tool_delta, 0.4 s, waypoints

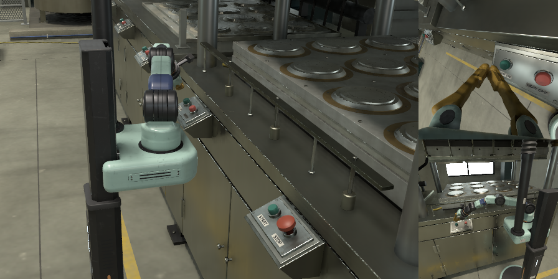R -94 576 1801, 20 63 75, 38 65 -65, 0. Camera 1537, 1 40 92, 100 -3 0

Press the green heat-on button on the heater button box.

R500529535
